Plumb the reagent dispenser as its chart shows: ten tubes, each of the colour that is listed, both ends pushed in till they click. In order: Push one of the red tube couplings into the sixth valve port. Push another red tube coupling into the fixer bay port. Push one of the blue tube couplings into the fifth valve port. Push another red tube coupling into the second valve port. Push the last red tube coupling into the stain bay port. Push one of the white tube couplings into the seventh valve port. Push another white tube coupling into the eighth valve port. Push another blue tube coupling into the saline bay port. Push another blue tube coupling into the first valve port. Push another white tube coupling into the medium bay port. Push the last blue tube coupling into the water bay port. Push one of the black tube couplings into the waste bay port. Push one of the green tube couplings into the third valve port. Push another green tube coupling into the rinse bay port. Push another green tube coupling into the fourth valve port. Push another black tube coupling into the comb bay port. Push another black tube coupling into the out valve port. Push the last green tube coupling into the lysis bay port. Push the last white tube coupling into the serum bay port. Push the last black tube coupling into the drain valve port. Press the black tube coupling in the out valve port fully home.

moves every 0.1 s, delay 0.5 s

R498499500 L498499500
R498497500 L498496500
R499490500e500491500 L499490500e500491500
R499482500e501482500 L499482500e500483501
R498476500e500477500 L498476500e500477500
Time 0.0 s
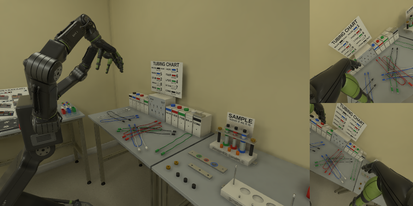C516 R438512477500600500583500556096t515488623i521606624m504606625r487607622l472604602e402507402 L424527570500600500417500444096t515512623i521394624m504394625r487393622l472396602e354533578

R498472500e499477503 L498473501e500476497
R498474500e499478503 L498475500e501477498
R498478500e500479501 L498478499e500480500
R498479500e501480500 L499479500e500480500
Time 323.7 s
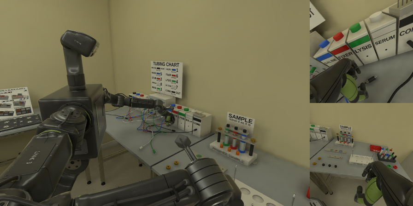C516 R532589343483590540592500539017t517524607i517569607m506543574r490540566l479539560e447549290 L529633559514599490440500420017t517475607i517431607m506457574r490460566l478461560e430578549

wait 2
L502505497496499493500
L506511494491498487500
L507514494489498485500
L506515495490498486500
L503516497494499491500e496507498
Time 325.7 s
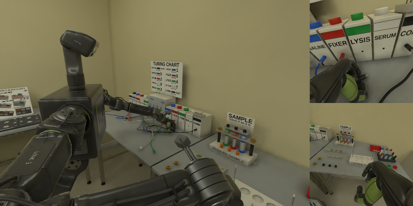C516 R532589343483590540592500539017t517524607i517569607m506543574r490540566l479539560e447549290 L534645556536590476442501418016t517475606i517431607m506457574r490460566l478461560e427584547

Lt500497500i500505500
Lt500496500i500505500
Li500501500
Lt501497498i501504498r500500499l501500499
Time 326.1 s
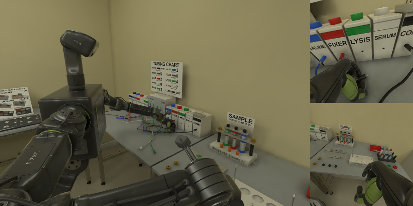C516 R532589343483590540592500539017t517524607i517569607m506543574r490540566l479539560e447549290 L534645556536590476442501418008t517470606i518438608m506457574r490460566l478461560e427584547

Lt501493496i502509495m500500497r500500497l501500497
Lt501489494i502512493
Lt501489495m500500497r500500497l501500497
Li502511494m500500497r500500497l501500497
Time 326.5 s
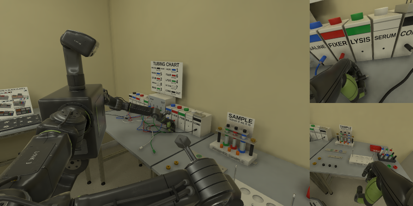C516 R532589343483590540592500539017t517524607i517569607m506543574r490540566l479539560e447549290 L534645556536590476442501418003t517467607i518442609m506457574r490460566l478461560e427584547

Lm500500497
Lm500500497r500500497l500500498
L499498500m500500497l500500498
Lt501489494m500500497r500499497
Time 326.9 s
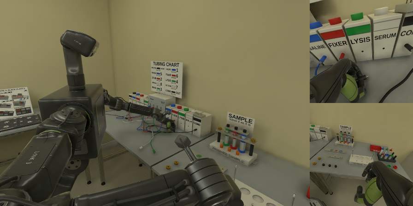C516 R532589343483590540592500539017t517524607i517569607m506543574r490540566l479539560e447549290 L534645556536590476442501418001t517466606i518443607m507457571r490460563l479461557e427584547

hold
Lm500499498l500499499
hold
Lm500499498r499499499l500499499
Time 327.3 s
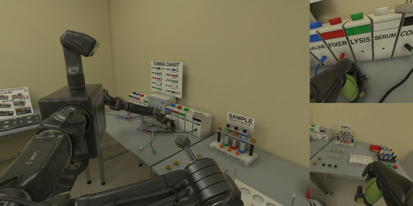C516 R532589343483590540592500539017t517524607i517569607m506543574r490540566l479539560e447549290 L534645556536590476442501418001t517466606i518443608m507457567r490460560l479461554e427584547

hold
hold
L498490500499499500500t502485492i503515491r500499499l500499499
L497479500499497500500t502484491i503516490
L492467500497492501500r500499499
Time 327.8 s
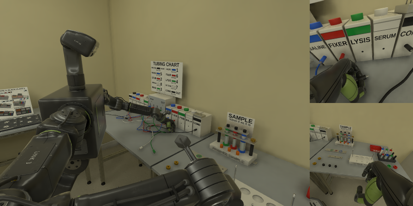C516 R532589343483590540592500539017t517524607i517569607m506543574r490540566l479539560e447549290 L534644556536590476442501418002t517466606i519443608m507455563r490458557l479460552e427584547

L487462499495486502500
L483463500494481503500
L480469500493479503500
L479474501493478502500
L478479502492477502500
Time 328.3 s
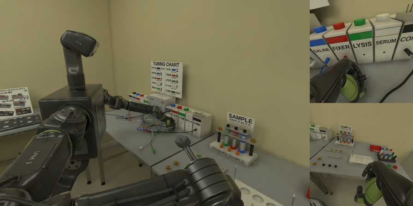C516 R532589344483590540592500539017t517524607i517569607m506543574r490540566l479539560e447549290 L532637556537590476447498415002t517466606i519443608m507455563r490458556l478459551e425580549

L477482503492477502500
L476484504492477501500e494488504
L476485506492477500500e493484505
L477485508492478500500e493486504
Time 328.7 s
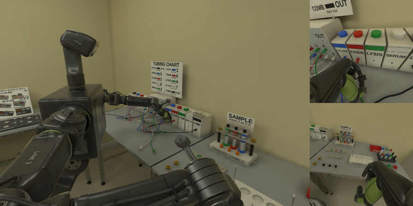C516 R532589343483590540592500539017t517524607i517569607m506543574r490540566l479539560e447549290 L525623556541589479475489404002t517466606i519443608m507455563r490457556l478459551e422574551

L478486509492478499500
L478487510492477498500
L477487513493478497500
L477486516493479497500
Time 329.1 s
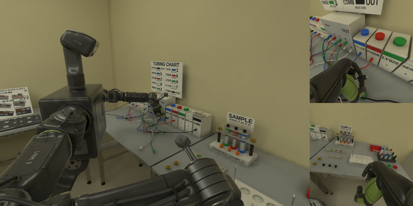C516 R532589343483590540592500539017t517524607i517569607m506543574r490540566l479539560e447549290 L515616558546587484510477403002t517466606i519443608m507455563r490457556l478459551e419569553

L477486523494481497500
L478486532495485498500
L484487542497491499500
L492490548
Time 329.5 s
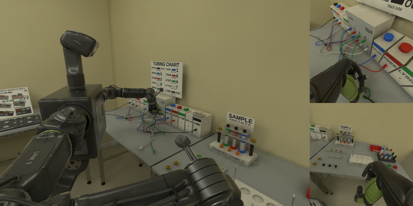C516 R532589343483590540592500539017t517524607i517569607m506543574r490540566l479539560e447549290 L506610563554584491540465415002t517466606i519443608m507455563r490457556l478459551e415561555

L503497548
L511503543
L513508530
L512507516
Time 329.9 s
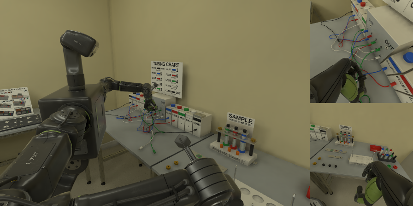C516 R532589343483590540592499539017t517524607i517569607m506543574r490540566l479539560e447549290 L498605577558582498556458429001t517466606i519444608m507455563r490457556l478459551e409547555

L507503506
hold
hold
hold
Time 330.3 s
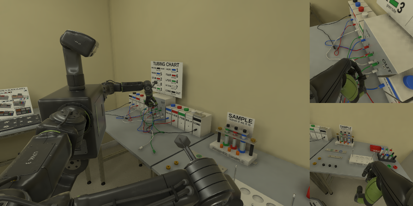C516 R532589344483590540592500539017t517524607i517569607m506543574r490540566l479539560e447549290 L502606596558582497556457429001t517466606i519444608m507455563r490457556l478459551e414560555

L505500505500500500500
L511502510499500501500
L513502512498500502500
L513501511499500502500
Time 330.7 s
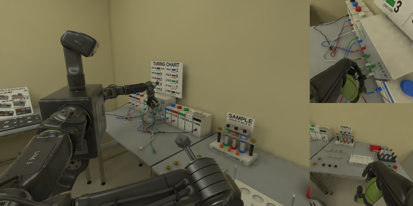C516 R532589344483590540592500539017t517524607i517569607m506543574r490540566l479539560e447549290 L503606596558582497556458429001t517466606i519444608m507455563r490457556l478459551e417563555

L510500509
L507499506
L505498504
L504498503
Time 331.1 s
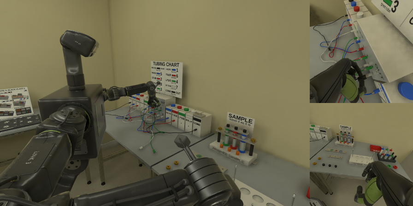C516 R532589344483590540592500539017t517524607i517569607m506543574r490540566l479539560e447549290 L507607600556583496557458429001t517466606i519444608m507455563r490457556l478459551e424568553

L503498502
L503499502
L503497502500500500500
L503496502
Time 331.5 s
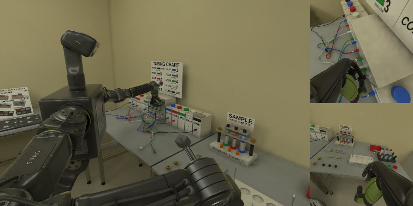C516 R532589344483590540592500539017t517524607i517569607m506543574r490540566l479539560e447549290 L511608603556583496557458430001t517466606i519444608m507455563r490457556l478459551e431570551

L503497501
hold
L502497500
hold
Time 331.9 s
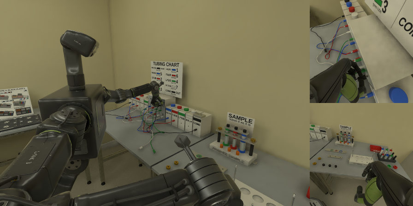C516 R532589344483590540592499539017t517524607i517569607m506543574r490540566l479539560e447549290 L512608604555583496558458430001t517466606i519443608m507455563r490457556l478459551e434570551

Lt504484491i503517489
L503496500
L504496500
L505496501
L506495502
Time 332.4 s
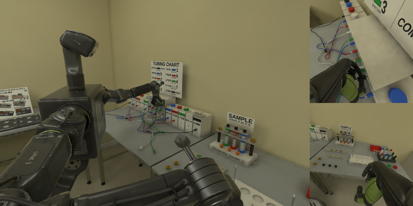C516 R532589344483590540592499539017t517524607i517569607m506543574r490540566l479539560e447549290 L512608605555583496558458430001t516465606i519443608m507455563r490457556l478459551e435570551

L506496503
L505498502
L504498501
hold
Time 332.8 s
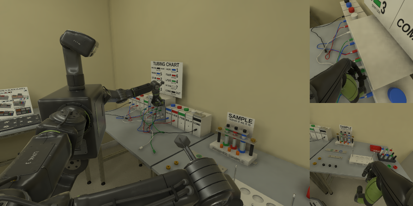C516 R531589343483590540592499539017t517524607i517569607m506543574r490540566l479539560e447549290 L512607605555584496558458430001t517465606i518443608m507455563r490457556l478459551e436570550

hold
L501498500
L500498499
L498498498
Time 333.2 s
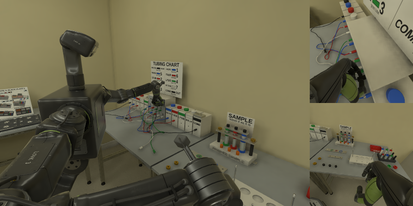C516 R531589343483590540592499539017t517524607i517569607m506543574r490540566l479539560e447549290 L513607605555583496558458430001t517465606i518443608m507455563r490457556l478459551e437570550

L497498497
L497497497
hold
hold
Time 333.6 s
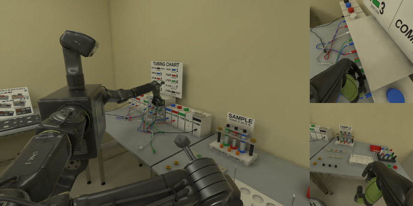C516 R532589344483590540592499539017t517524607i517569607m506543574r490540566l479539560e447549290 L513607605555583496558458430001t517465606i518443608m507455563r490457556l478459551e436570550

hold
L499497499t500491496i502509495
L500498500t499500500i500501500
L500498500t500502500i500498500
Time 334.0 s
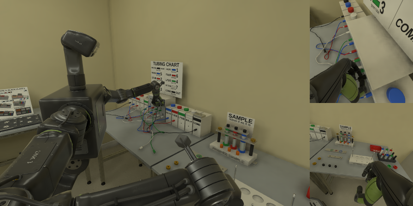C516 R532589344483590540592500539017t517524607i517569607m506543574r490540566l479539560e447549290 L513607605555583495557458430001t519466606i518443608m507455563r490457556l478459551e435570551

Lt500504501i499496499
Lt500510499i499489498m500501503r500501502l500501501
L499497499t499509499i498487498m500501506r500503503l501503503
L494491499t499505500i499492500m500500506r500502506l501502505
L487483496i500498500m500500506r500501504
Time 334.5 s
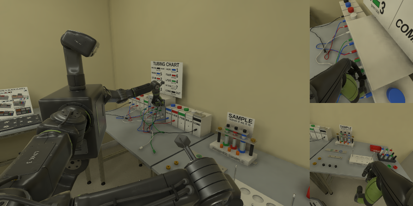C516 R532589343483590540592499539017t517524607i517569607m506543574r490540566l479539560e447549290 L513607605555583496557458430003t518467607i518442609m507455563r490457556l478459551e435570550

L480476486501503500500t500499500m500500505r500500503
L477474474501508501500i500501500m500500504r500500502l500500502e461481510
L480480465502515502500r500500502e458474509
L485488460504520502500r500500502l500500502e459465507
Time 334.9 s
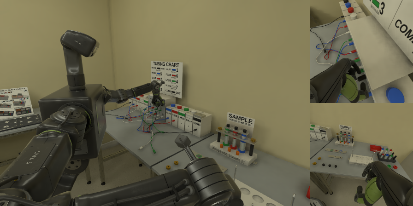C516 R532589344483590540592500539017t517524607i517569607m506543574r490540566l479539560e447549290 L512606605555583496557458429019t517476606i517429607m507456568r490460559l479461554e435570551

L490495458504522502500r500500502
L493500457504523502500r500500502l501500502
L494503458504523501500r500500502
L493505459504523500500
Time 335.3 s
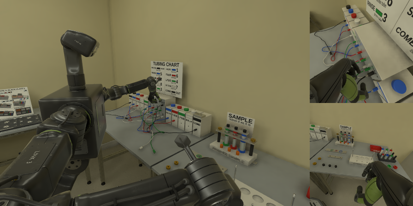C516 R532589344483590540592499539017t517524607i517569607m506543574r490540566l479539560e447549290 L503596593553584490546462420017t517475606i517430607m507456574r490460563l478461557e420562555

L494507459504523500500
L494509459504523500500
L494509460504523500500
L494509461504523499500
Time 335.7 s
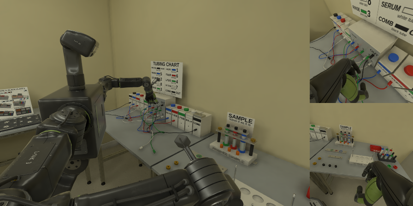C516 R532589344483590540592500539017t517524607i517569607m506543574r490540566l479539560e447549290 L501596577547586482522469408017t517475606i517430607m507456574r490460566l479461559e407542555

L495511461504522498500
L495512461504522498500
L496513461504522498500
L496513460504522497500
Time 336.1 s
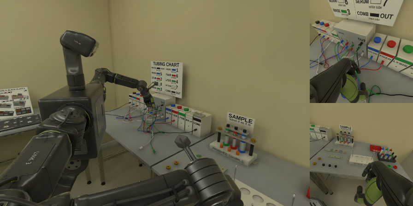C516 R532589343483590540592500539017t517524607i517569607m506543574r490540566l479539560e447549290 L498600559539588473489475404017t517475606i517430607m507456574r490460566l479461559e403531552

L496515460503522497500
L497515461503522497500
L497515461503522497500
L498516462503522496500
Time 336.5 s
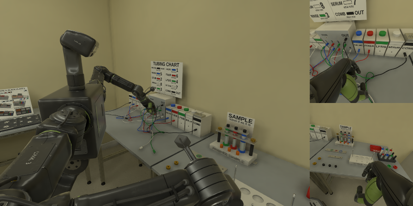C516 R532589343483590540592500539017t517524607i517569607m506543574r490540566l479539560e447549290 L496606542531589467457482411017t517475606i517430607m507456574r490460566l479461559e402529552

L498517461502521496500
L497519460502521496500
L497521461502521496500
L498522461501520496500
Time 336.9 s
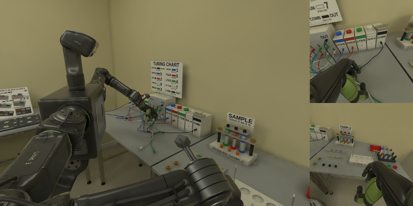C516 R532589343483590540592500539017t517524607i517569607m506543574r490540566l479539560e447549290 L495613524523590463430489430017t517475606i517430607m507456574r490460566l479461559e403533553

L500524463501517496500
L500525466501513497500
L500521475500507498500
L500514485
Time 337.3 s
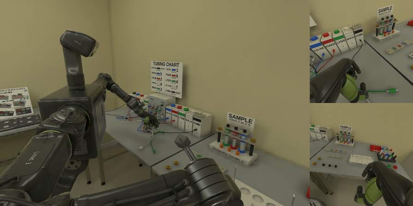C516 R532589343483590540592499539017t517524607i517569607m506543574r490540566l479539560e447549290 L493621506516590460411496455017t517475606i517430607m507456574r490460566l479461559e407545555

L500507493
hold
hold
hold
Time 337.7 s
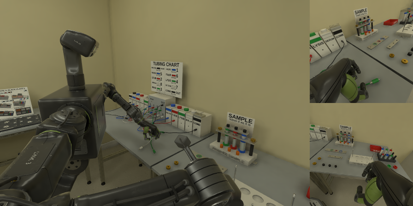C516 R532589343483590540592500539017t517524607i517569607m506543574r490540566l479539560e447549290 L494631492512590458404500474017t517475606i517430607m507456574r490460566l479461559e411562555

L502511492
L504522484500499500500
L504523484
L503517490
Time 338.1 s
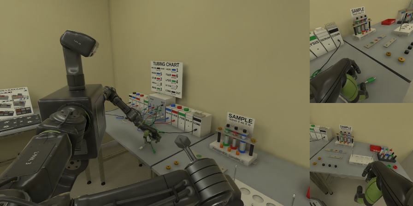C516 R532589343483590540592499539017t517524607i517569607m506543574r490540566l479539560e447549290 L494633490512590458404500474017t517475606i517430607m507456574r490460566l479461559e412565554

L501512495
L499508497
L499504498
hold
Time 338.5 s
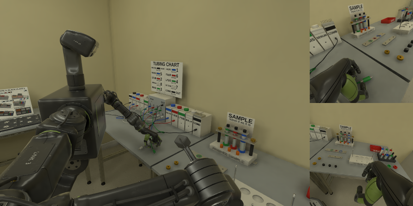C516 R532589343483590540592500539017t517524607i517569607m506543574r490540566l479539560e447549290 L495641485512590458404500473017t517475606i517430607m507456574r490460566l479461559e414575551

hold
Lt500496500i500505500
hold
Lt500496500i501505500
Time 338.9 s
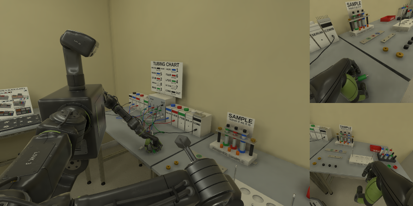C516 R532589343483590540592499539017t517524607i517569607m506543574r490540566l479539560e447549290 L496645483512590458404500473017t517475606i517430607m507456574r490460566l479461559e414580550

Li501505500
L500499501t500498500i501505500
L500498501t500498500i500505500
Lt500497500i500505500
L499498500t500497500i500505500
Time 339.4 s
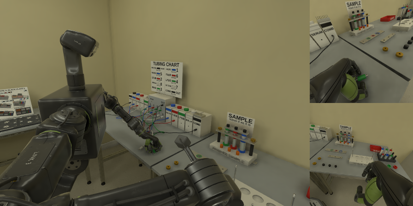C516 R532589343483590540592499539017t517524607i517569607m506543574r490540566l479539560e447549290 L496645483512590458404500473011t518472606i518435608m507456574r490460566l479461559e415580550

Lt500496500i501505500
Lt500499499i500502499
Lt501495497i501505496m500500498r500500497l500499498
Lt501491495i502509494m500500497l500500497
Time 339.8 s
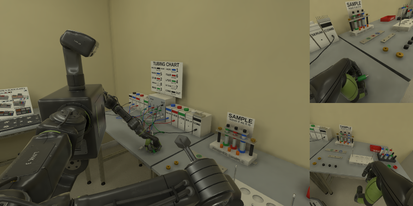C516 R532589343483590540592500539017t517524607i517569607m506543574r490540566l479539560e447549290 L496644483512590458404500473005t518469606i518441608m507456574r490460566l479461559e415580550

Lt501490495m500500497r500500497l501500497
Lt501489495i502511494m500500497r500500497l501500497
Lm500500497r500500497
L499498501t501488494i502513493m500500497r500500497l500500498
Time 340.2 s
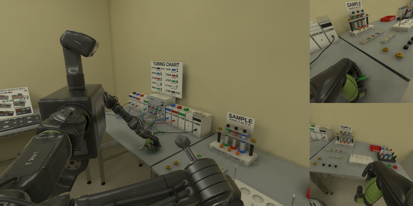C516 R532589343483590540592499539017t517524607i517569607m506543574r490540566l479539560e447549290 L496644483512590458404500473003t517467606i518443608m507456573r490460566l479461559e415580550

L499490501t501485492i503515491m500500497r500500497l500500498
L500479503i503516490m500500497l500499498
L503466509500498500500t502483491m500500497r500499498l500499498
L506457515500494501500m500500497r500499498
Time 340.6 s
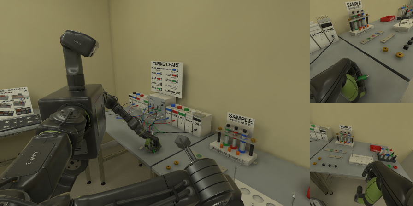C516 R532589343483590540592500539017t517524607i517569607m506543574r490540566l479539560e447549290 L496644483512590458404500473002t518466606i518443608m507456569r490460561l479461555e415580550

L508463520499486502500
L509474523498480503500m500499498r500499499l500499499
L510483524498477503500
L511489524498476503500
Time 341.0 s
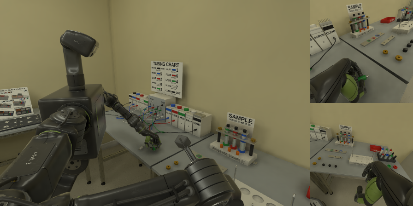C516 R532589343483590540592500539017t517524607i517569607m506543574r490540566l479539560e447549290 L497636485513590458404500472001t517466606i518444608m507456565r490460558l479460553e415574552

L512493524498476503500r499499499
L512495525498476503500e511510497
L512496525498476502500
L512498525497476502500
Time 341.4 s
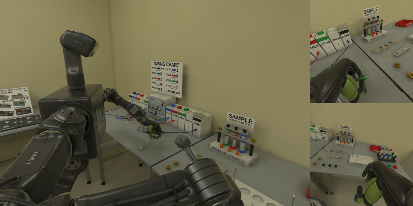C516 R532589343483590540592499539017t517524607i517569607m506543574r490540566l479539560e447549290 L501624495520590461415496447002t517466606i518444608m507455562r490459557l478459551e415568553

L512499525497476502500
L511500525497476502500
L512501525497475501500
L513501524497476501500
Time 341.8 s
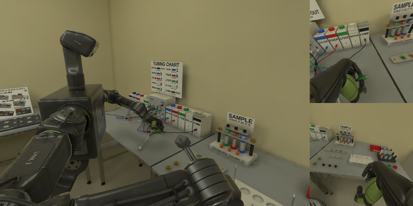C516 R532589343483590540592500539017t517524607i517569607m506543574r490540566l479539560e447549290 L507621505530589467440490421002t517466606i518444608m507455562r490458556l478459551e419573552

L512502524497476501500
L512502525497476500500
L513502525497476500500e518510491
L513502525497476500500e520509491
